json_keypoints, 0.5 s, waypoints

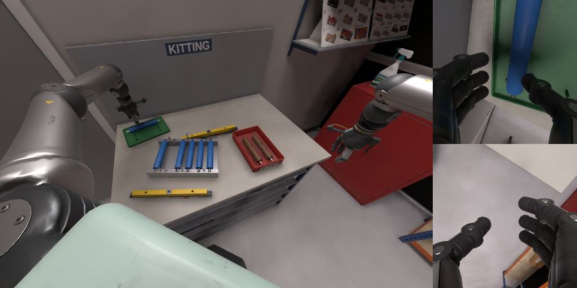R 678 -305 988, 6 -7 -100, 98 -19 8, 32, tips 0 -26 145, 23 24 146, 0 24 146, -23 24 147. L 572 743 938, 17 27 -95, -51 -80 -32, 38, tips 0 29 145, 23 -27 147, 0 -27 146, -23 -27 147. Base. Head 23 48. Camera 129 33 1478, 61 26 -75, 39 -92 0
{"right": {"points": [670.3, -296.2, 1107.3, 652.1, -300.0, 985.9, 703.5, -310.1, 989.8], "thumb": [0.0, -26.0, 145.2], "index": [23.0, 24.2, 146.5], "middle": [0.0, 24.2, 146.2], "ring": [-23.0, 24.2, 146.7]}, "left": {"points": [551.3, 711.1, 1051.3, 557.3, 720.0, 928.4, 586.9, 766.1, 946.7], "thumb": [0.0, 28.6, 144.6], "index": [23.0, -27.0, 146.9], "middle": [0.0, -26.9, 146.5], "ring": [-23.0, -27.0, 146.9]}, "base": [0.0, 0.0, 0.000], "head": [0.399, 0.837]}

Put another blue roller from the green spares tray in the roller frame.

{"right": {"points": [670.3, -296.2, 1107.5, 652.0, -300.0, 986.1, 703.4, -310.1, 990.0], "thumb": [0.0, -25.9, 145.2], "index": [23.0, 24.5, 146.4], "middle": [0.0, 24.5, 146.1], "ring": [-23.0, 24.3, 146.6]}, "left": {"points": [558.5, 700.1, 995.8, 564.4, 710.2, 872.9, 594.6, 755.9, 891.8], "thumb": [0.0, 28.8, 144.5], "index": [23.0, -27.1, 146.8], "middle": [0.0, -26.1, 146.4]}}
